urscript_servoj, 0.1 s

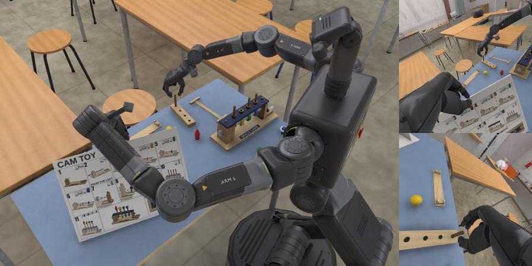R joints 91 17 -118 43 -55 34 157, 688 -134 838, -1 0 -100, 80 60 -1, 24, tips 14 28 124, 23 66 125, 6 67 125, -10 40 66, -22 40 60. L joints 86 57 -64 69 112 -82 -20, 538 327 1053, -22 -26 -94, -76 65 0, 0, tips 15 -38 125, 16 -55 126, 6 -43 74, -10 -40 66, -21 -39 59. Torso joints 278. Base. Camera -96 866 1878, 38 -59 -72, -84 -54 0
servoj([1.5886, 0.2996, -2.0659, 0.7588, -0.9545, 0.5940, 2.7339]) # right
rq_move(192) # right
set_thumb([0.014, 0.028, 0.124]) # right
set_index([0.023, 0.066, 0.125]) # right
set_middle([0.006, 0.067, 0.125]) # right
set_ring([-0.010, 0.040, 0.066]) # right
set_little([-0.022, 0.040, 0.060]) # right
servoj([1.5074, 0.9903, -1.1116, 1.2126, 1.9529, -1.4337, -0.3547]) # left
rq_move(255) # left
set_thumb([0.015, -0.038, 0.125]) # left
set_index([0.016, -0.055, 0.126]) # left
set_middle([0.006, -0.043, 0.074]) # left
set_ring([-0.010, -0.040, 0.066]) # left
set_little([-0.021, -0.039, 0.059]) # left
set_torso([0.278])
set_base([0.000, 0.000, 0.0000])

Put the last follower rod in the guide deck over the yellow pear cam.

servoj([1.5450, 0.2841, -2.0499, 0.7153, -0.9482, 0.5825, 2.6988]) # right
set_thumb([0.015, 0.027, 0.124]) # right
set_index([0.017, -0.056, 0.126]) # left
set_ring([-0.010, -0.040, 0.065]) # left
